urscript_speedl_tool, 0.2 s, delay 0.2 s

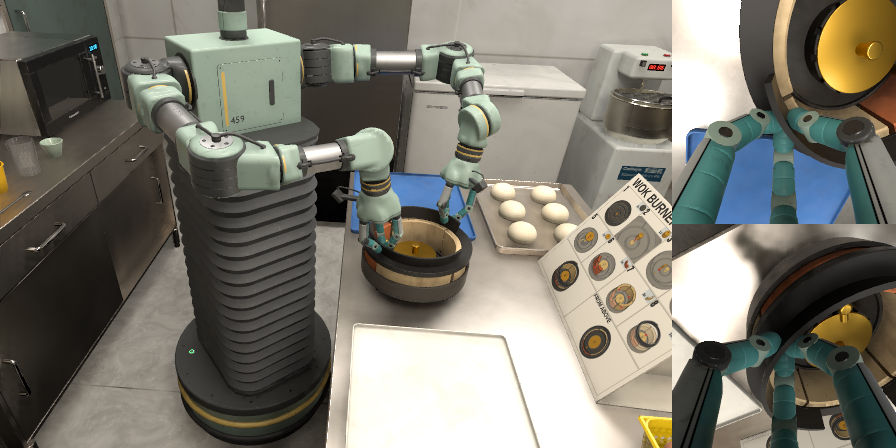R 119 567 829, 17 98 12, 82 -21 54, 0, tips 0 -11 146, 5 4 146, -5 3 145. L 289 570 957, -16 98 -14, -74 -21 -64, 0, tips 0 12 146, 5 -3 145, -5 -3 145. Base. Camera 688, 2 53 85, 100 -3 0

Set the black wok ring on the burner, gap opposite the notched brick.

speedl(in_tool([0.002, 0.000, -0.001, 0.00, 0.00, 0.00]), a=5) # right
rq_move(255) # right
set_thumb([0.000, -0.105, 0.055]) # right
set_index([0.135, 0.075, 0.095]) # right
set_middle([-0.135, 0.075, 0.090]) # right
speedl(in_tool([-0.001, -0.001, 0.004, 0.00, 0.00, 0.00]), a=5) # left
rq_move(255) # left
set_thumb([0.000, 0.076, 0.040]) # left
set_index([0.085, -0.055, 0.060]) # left
set_middle([-0.086, -0.055, 0.060]) # left
set_base([0.000, -0.002, 0.00])
